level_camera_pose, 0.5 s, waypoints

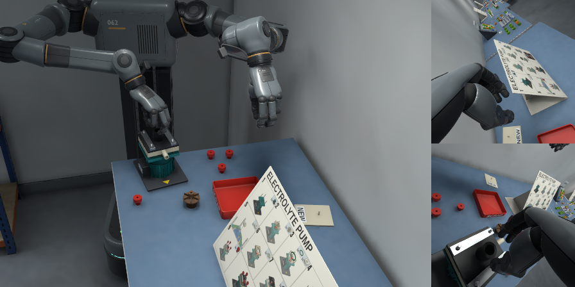R -171 868 1318, -1 100 -2, 79 -1 -62, 41, tips 17 18 124, 26 75 125, 6 76 125, -13 40 65. L 130 699 1106, 0 100 1, -34 -1 94, 24, tips 17 -26 124, 25 -67 124, 6 -67 124, -13 -41 66. Base. Camera 1066, 1 58 82, 100 -2 0
R457717580499600498579499438041t500500500i500500500m500500500r500500500 L533675526500600501466499594024t500500500i500500500m500500500r500500500 B500500500

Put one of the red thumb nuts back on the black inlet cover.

R448717551500600499591500459041r500500502 L532675526r500500499
